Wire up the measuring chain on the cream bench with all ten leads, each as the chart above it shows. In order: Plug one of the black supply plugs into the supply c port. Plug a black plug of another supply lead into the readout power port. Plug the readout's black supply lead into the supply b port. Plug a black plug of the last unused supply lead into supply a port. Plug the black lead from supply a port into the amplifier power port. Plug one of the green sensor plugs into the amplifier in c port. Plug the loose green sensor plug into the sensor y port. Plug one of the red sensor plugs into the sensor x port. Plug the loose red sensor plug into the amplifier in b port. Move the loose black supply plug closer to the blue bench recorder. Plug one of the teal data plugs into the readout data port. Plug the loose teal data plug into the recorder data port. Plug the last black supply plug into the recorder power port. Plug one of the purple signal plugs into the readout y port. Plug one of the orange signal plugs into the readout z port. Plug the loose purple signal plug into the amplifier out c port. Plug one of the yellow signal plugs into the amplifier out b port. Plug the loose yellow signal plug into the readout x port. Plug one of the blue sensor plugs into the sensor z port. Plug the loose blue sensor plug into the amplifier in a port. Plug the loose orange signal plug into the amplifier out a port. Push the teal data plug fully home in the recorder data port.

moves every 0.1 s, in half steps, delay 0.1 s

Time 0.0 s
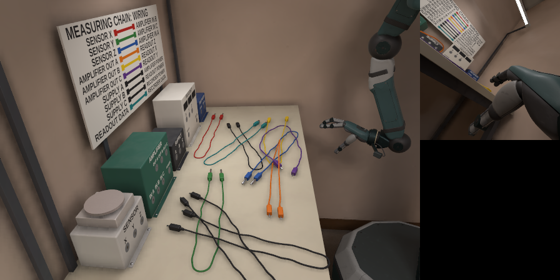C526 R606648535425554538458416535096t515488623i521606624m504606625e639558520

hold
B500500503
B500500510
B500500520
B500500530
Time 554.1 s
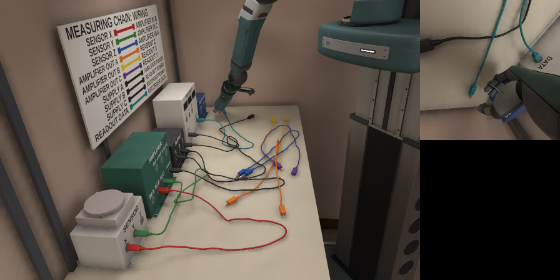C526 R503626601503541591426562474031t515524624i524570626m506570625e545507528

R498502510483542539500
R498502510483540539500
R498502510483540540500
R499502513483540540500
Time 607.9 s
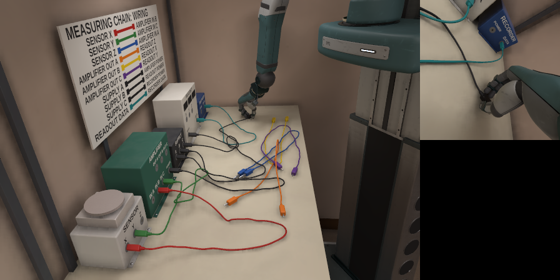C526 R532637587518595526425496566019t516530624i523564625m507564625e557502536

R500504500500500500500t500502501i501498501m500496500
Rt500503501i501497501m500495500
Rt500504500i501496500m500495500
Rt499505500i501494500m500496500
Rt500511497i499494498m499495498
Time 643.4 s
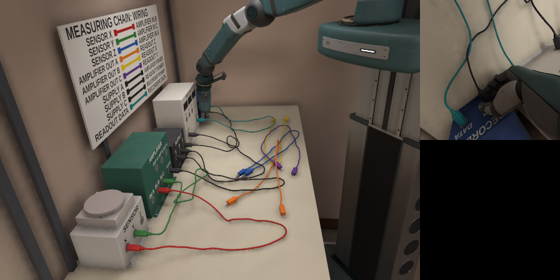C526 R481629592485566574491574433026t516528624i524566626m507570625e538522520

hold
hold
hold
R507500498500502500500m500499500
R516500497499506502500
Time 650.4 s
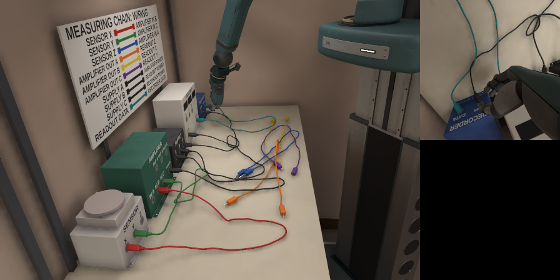C526 R492611580461546580500586450025t515527624i524567625m506567625e539483520

R514482492510490502500
hold
hold
hold
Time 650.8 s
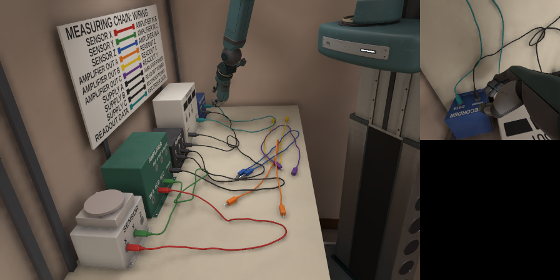C526 R495608578456541580502589455025t515527624i524567625m506567625e540480520

hold
Rt500496501i500506502m500496498
Rt500484502i498518502m499484486
Rt500471501i497530500m499477469
Rt500468498i494529497m500482457
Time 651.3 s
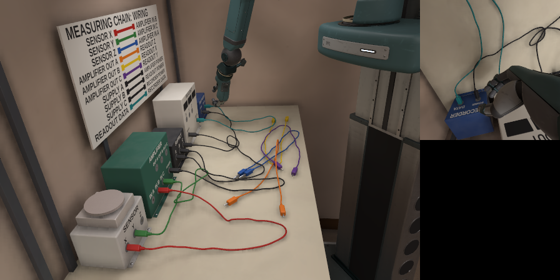C526 R495608578456541580502589455036t515517626i523580628m506555615e540480520

Rt500477496i494520496m501494467
Rt500488497i495509497
Rm500501494
hold
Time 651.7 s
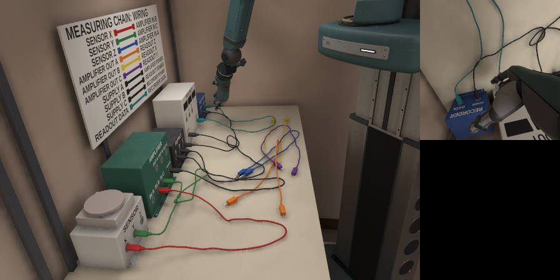C526 R495608578456541580502589455071t515489623i516605624m506544576e540480520

Rt500502501i499498501
R499506502t500517502i499482502
R496514505t500516501i500482502
R495524507t500511500
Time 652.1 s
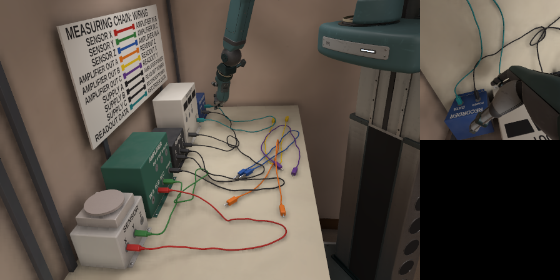C526 R494609579456541580502589455053t515499625i515590626m506544574e540482520

R494532511i500491500
R494538511i500489500
R493542512t500502498i500490500
R493542512t500509500i500488500
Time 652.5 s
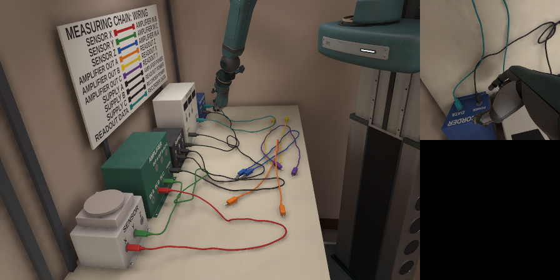C526 R493617581456541580502589455042t515504624i515578626m506544574e539491522

R491540514500500500500t500512500i500488500
R491536514t500511500i500493500
R493530512t500510500i500495500
R494522511t500510500
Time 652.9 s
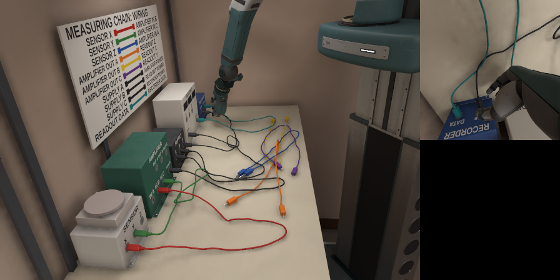C526 R491625585456541580502589455023t515518625i515568626m506544574e538500523

R495516509499502502500t500503500i500497499
R496510505t501509498i501489497m500500499
Rt500505500i500500499m500500501
Rt501509498i501494498m500500499
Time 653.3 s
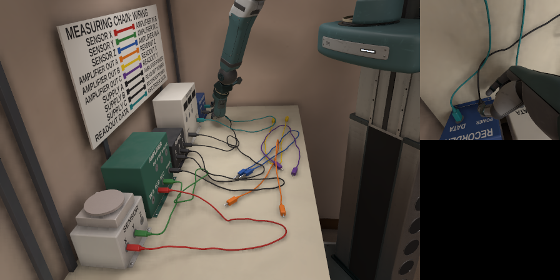C526 R490628586457541580501589455011t516527624i516561624m506544574e539503523

Rt501516496i502487496m500500497
Rt499499500i499505501m500500501
R498502506t499494502m500500502
R494506515500500500500i498511503m500500502
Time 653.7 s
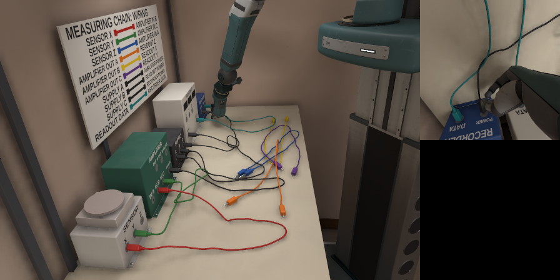C526 R490628586457541581501589455007t515531623i516563624m506544574e539504523

R493510519
R492510521
R494506515
R498504506500500500500
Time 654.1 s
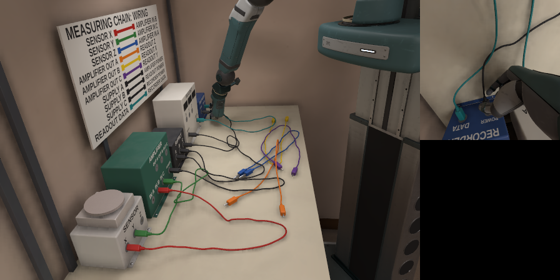C526 R488630590457541581501589455012t515527624i515566626m506544574e539508523

hold
hold
Rt500503500i500498500
Rt500506500i500494500
Rt500506500
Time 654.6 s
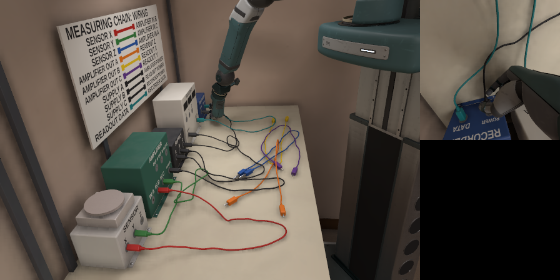C526 R488630590457541581501589455009t515530625i515564626m506544574e539508523

Rt500505500i501494500
Rt500505500i501494500
Rt500505500i501494500
Rt500505500i501493500
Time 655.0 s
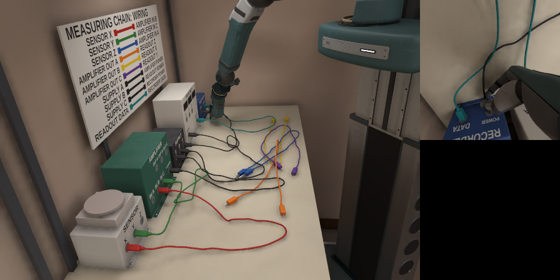C526 R488630590457541581501589455000t515536625i516557626m506544574e539508523

Rt500501499i500497499
Rt501511495i502487494m500500498
Rt501514495i503485494m500500497
Rt500507498i501493498m500500497
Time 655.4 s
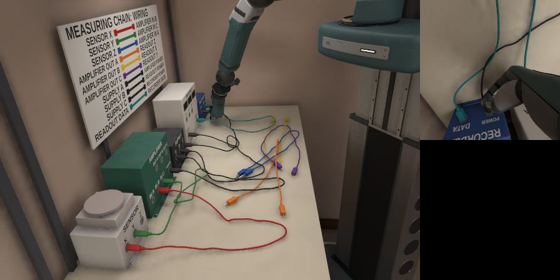C526 R488630590457541581501589455000t516540623i517550624m506544573e539508523

Rt499507499i500494499m500500497
Rt499508498i500493498m500500497
Rt500509497i501491497m500500497
Rt501510496i502490496
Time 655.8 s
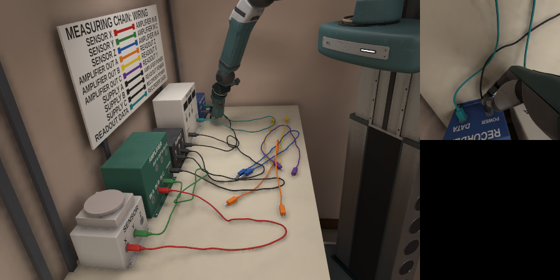C526 R489630590457541581501589455000t516541624i517551625m506544568e539508523

Rt501511496i502489495
R497500501t500512496i502488495
R492500503t500513495i502488495
R490500505t501514495i503487495
R485498505t501515495i503485494
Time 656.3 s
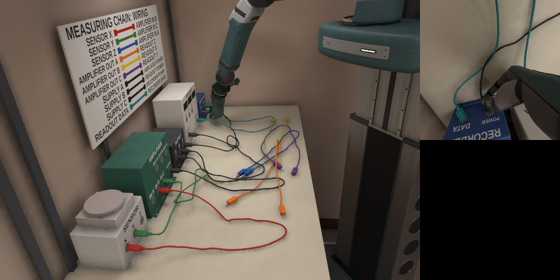C526 R488630591457541581501589455000t517541624i518551625m506544568e539509523

Rt500516494i502484493
R490502503i498483492
R492498503t500514495i499484493
R488494504502498501500t501508497i501489496
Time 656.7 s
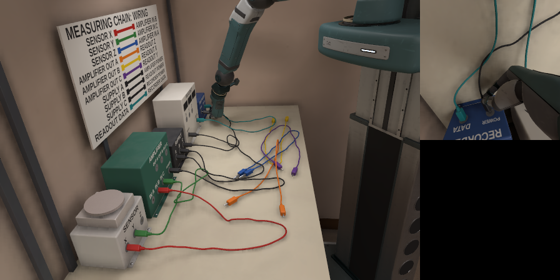C526 R488630591458541581501589455000t516543624i519551626m506544568e539509523

hold
Rt500504498i498493497m500500501
Ri500493497m500500502
R489496500t501506498i501492497
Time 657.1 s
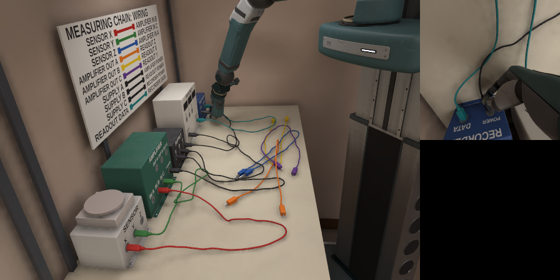C526 R488630591457542580502589455000t515541624i517552626m506544569e539509523

R493496497t501507498i501491497
R497496492t501508498i501490497
R497496490t501506498i501492497
R498496493t501504499i501495498
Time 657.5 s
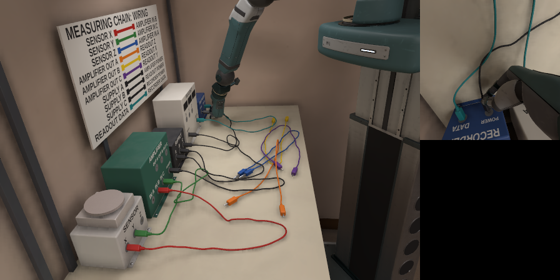C526 R488629590457541580502589455000t515541624i517551625m506544570e539508523

Rt501497500i499504500m500500502
Rt501491500i498514501m500500504
Rt500489500i497517502m500500504
Rt500491500i498518500
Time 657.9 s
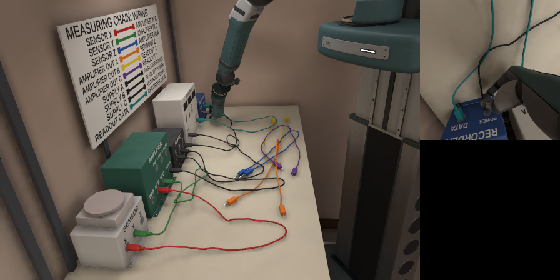C526 R488629589457541580502590455005t515532624i516560626m506544573e539507523

Ri499511498
Ri500503498
Ri500498499
Ri500497500
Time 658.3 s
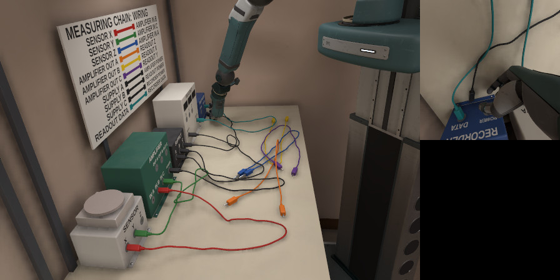C526 R488629589457541580502590455013t515528624i515569625m506544574e539507523

Ri500497501
hold
hold
hold
R501498498
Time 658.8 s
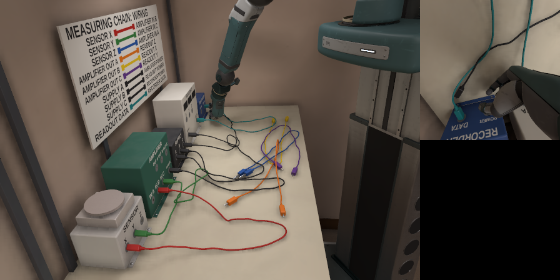C526 R488629589457541580502590455012t515528624i515566626m506544574e539507523

R504490491
R508482484
R514474480497504501500
R519466479495510502500
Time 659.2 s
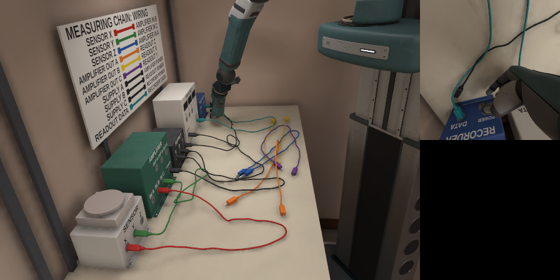C526 R490627587457541580501589455012t515528624i515566626m506544574e539501523

R523464483490520505500
R527464491485530507500
R530466499479540509500
R530468505477548510500
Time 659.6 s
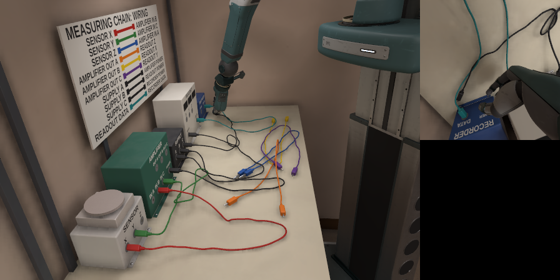C526 R495619584470547583488585448012t515528624i515566626m506544574e540491523

R529468507477550510500
R529468507477550509500
R529470507480550507500
R527472508482546508500
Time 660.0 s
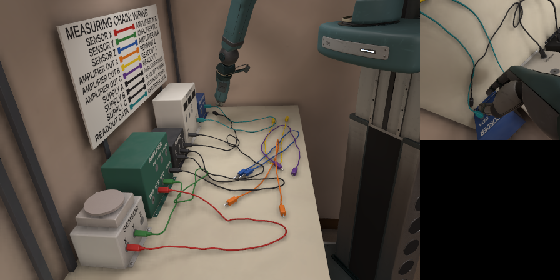C526 R503612585497560580461573444012t515528624i515566626m506544574e543484524

R522476509485538505500
R517482506488530504500
R509492504493516502500
R504498501
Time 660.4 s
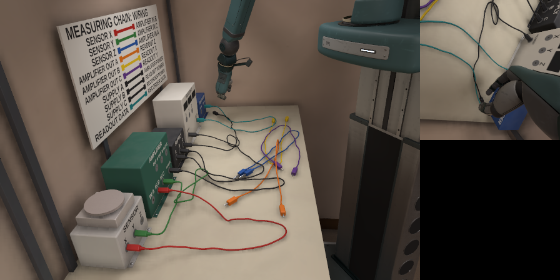C526 R508608586515568572444566450012t515528624i515566626m506544574e545481524

hold
hold
R497506503505508508500t500501500
R491514507513518518500
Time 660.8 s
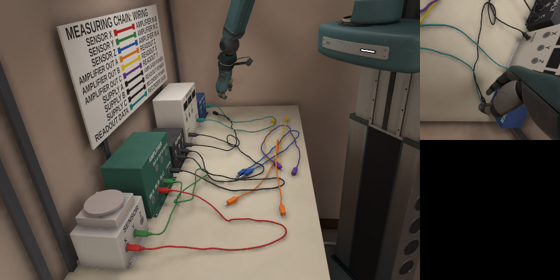C526 R508609586516567572441565452012t515528624i515566626m506544574e545481524

R488522510515524527500
R487526512519528535500
R484528513521530540500
R484530513520530544500
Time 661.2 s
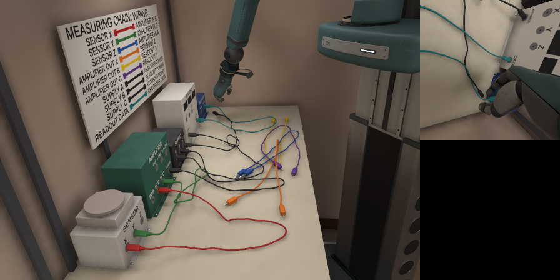C526 R505614589515561578419553474011t515528624i515566626m506544574e544487525

R484532513518530548500
R484530513518526549500
R482530514515522546500
R482532514512518541500
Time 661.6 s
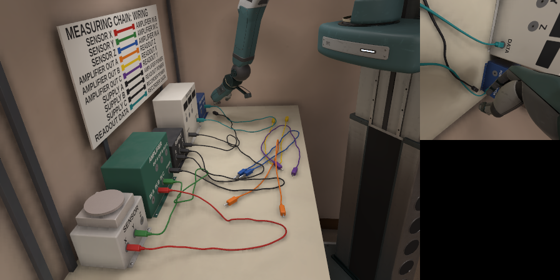C526 R502620593511557582403523498011t515528624i515566626m506544574e544499527

R484536515509512531500
R484534515507506520500
R484530513505502510500
R486524510
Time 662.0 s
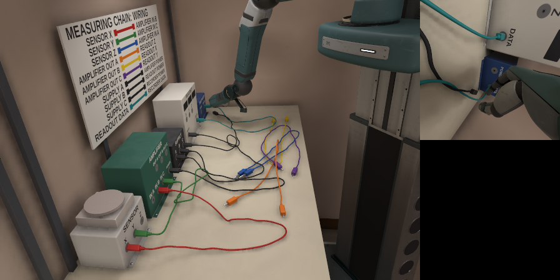C526 R498627597507554584400506505011t515528624i515566626m506544574e544512527

R490514503
hold
hold
hold
R499508504t500499500
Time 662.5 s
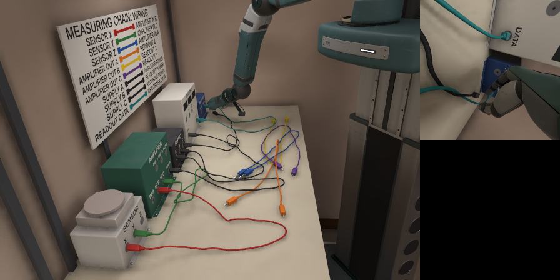C526 R497629597507554584400506505011t515528624i515566626m506544574e544515526

R498516510
R498522510499500497500
R498526506
R499524504500500500500
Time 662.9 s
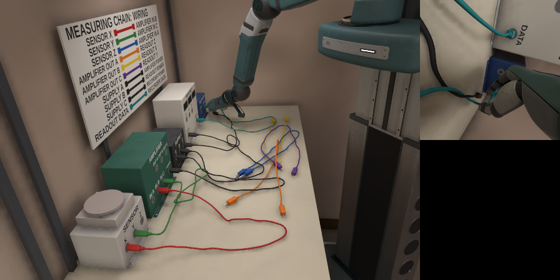C526 R497632599508554584400507505012t515528624i515566626m506544574e544519526

R500522500
R500518500
R498514499
R498508499
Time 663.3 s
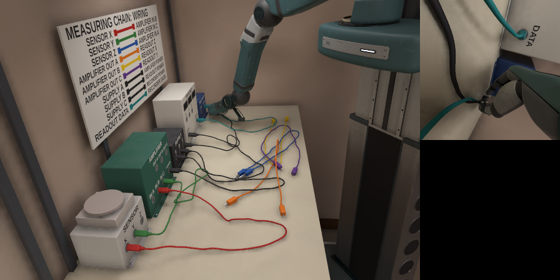C526 R497637600508554584400507505012t515528624i515566626m506544574e545525525

hold
Rt501500500
Rt501505500i500494500
hold
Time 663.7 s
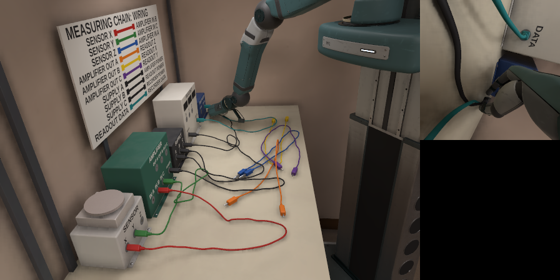C526 R496638599508554584400507505012t514528624i515566626m506544574e545526525

Rt501505500i501493499
Rt501505500i501493500
R500500500i501494500
Rt501505500i501494500
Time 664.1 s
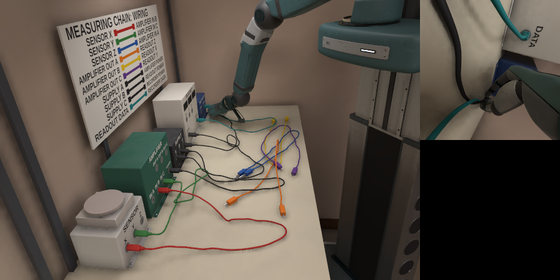C526 R496638599508554584400507505002t515533625i516557626m506544574e545526525

Rt501505500i501493499
Rt501506500i501493499
Rt500506499i501493498
Rt501508499
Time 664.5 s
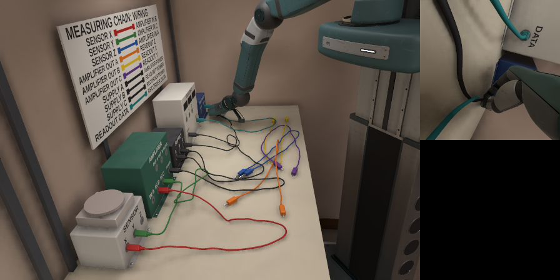C526 R496638599508554584400507505000t515536625i517552626m506544574e545526525

Rt502516494i503485494m500500499
Rt504530487i506471486m500500497
Rt505539478i507461475
Rt505536480i506463476m500500497
